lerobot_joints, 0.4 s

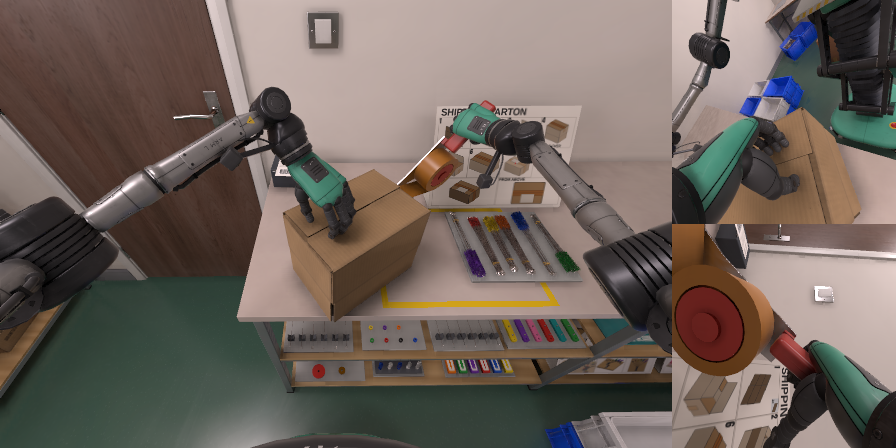R joints 60 28 -36 38 101 -23 -115, 782 -336 1063, 81 -27 -52, 46 84 28, 50, tips 6 -25 116, 20 41 65, 5 38 66, -8 32 62, -19 32 89. L joints 67 23 -62 75 -81 92 98, 465 28 1040, 6 -3 -100, 62 78 2, 44, tips 15 -17 124, 21 -76 126, 4 -76 125, -13 -77 121, -28 -79 109. Torso joints 373. Base. Head 0 45. Camera 91 0 1432, 69 0 -72, 0 -100 0
{"right_j1.pos": 59.7, "right_j2.pos": 28.0, "right_j3.pos": -36.2, "right_j4.pos": 38.2, "right_j5.pos": 100.7, "right_j6.pos": -23.5, "right_j7.pos": -115.3, "right_grip.pos": 52, "right_thumb_x.pos": 6.0, "right_thumb_y.pos": -25.1, "right_thumb_z.pos": 116.2, "right_index_x.pos": 20.0, "right_index_y.pos": 41.1, "right_index_z.pos": 65.2, "right_middle_x.pos": 5.4, "right_middle_y.pos": 38.0, "right_middle_z.pos": 65.8, "right_ring_x.pos": -8.1, "right_ring_y.pos": 32.2, "right_ring_z.pos": 62.0, "right_little_x.pos": -19.0, "right_little_y.pos": 31.5, "right_little_z.pos": 89.4, "left_j1.pos": 66.7, "left_j2.pos": 23.1, "left_j3.pos": -62.0, "left_j4.pos": 74.8, "left_j5.pos": -81.2, "left_j6.pos": 91.9, "left_j7.pos": 97.7, "left_grip.pos": 46, "left_thumb_x.pos": 15.0, "left_thumb_y.pos": -17.2, "left_thumb_z.pos": 124.4, "left_index_x.pos": 21.1, "left_index_y.pos": -76.3, "left_index_z.pos": 125.8, "left_middle_x.pos": 4.1, "left_middle_y.pos": -76.2, "left_middle_z.pos": 124.9, "left_ring_x.pos": -12.6, "left_ring_y.pos": -77.0, "left_ring_z.pos": 121.2, "left_little_x.pos": -27.8, "left_little_y.pos": -78.9, "left_little_z.pos": 109.3, "t1.pos": 372.6, "forward.pos": 0.0, "left.pos": 0.0, "turn_left.pos": 0.0, "pan.pos": 0.0, "tilt.pos": 45.0}

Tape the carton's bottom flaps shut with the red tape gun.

{"right_j1.pos": 64.1, "right_j2.pos": 28.1, "right_j3.pos": -41.7, "right_j4.pos": 34.9, "right_j5.pos": 96.4, "right_j6.pos": -29.2, "right_j7.pos": -105.1, "right_grip.pos": 53, "right_thumb_x.pos": 6.9, "right_thumb_y.pos": -25.9, "right_thumb_z.pos": 116.0, "right_index_x.pos": 20.1, "right_index_y.pos": 43.3, "right_index_z.pos": 59.5, "right_middle_x.pos": 5.5, "right_middle_y.pos": 38.5, "right_middle_z.pos": 64.7, "right_ring_x.pos": -8.3, "right_ring_y.pos": 33.8, "right_ring_z.pos": 58.6, "right_little_x.pos": -18.3, "right_little_y.pos": 31.9, "right_little_z.pos": 89.4, "left_j1.pos": 66.4, "left_j2.pos": 23.1, "left_j3.pos": -62.1, "left_j4.pos": 74.6, "left_j5.pos": -81.4, "left_j6.pos": 91.6, "left_j7.pos": 97.3, "left_grip.pos": 44, "left_thumb_x.pos": 15.0, "left_thumb_y.pos": -19.0, "left_thumb_z.pos": 124.4, "left_index_x.pos": 21.1, "left_index_y.pos": -75.2, "left_index_z.pos": 124.8, "left_middle_x.pos": 4.2, "left_middle_y.pos": -75.8, "left_middle_z.pos": 124.9, "left_ring_x.pos": -12.6, "left_ring_y.pos": -77.1, "left_ring_z.pos": 121.2, "left_little_x.pos": -27.7, "left_little_y.pos": -79.0, "left_little_z.pos": 109.3, "t1.pos": 372.5, "forward.pos": 0.0, "left.pos": 0.0, "turn_left.pos": 0.0, "pan.pos": 0.0, "tilt.pos": 45.0}
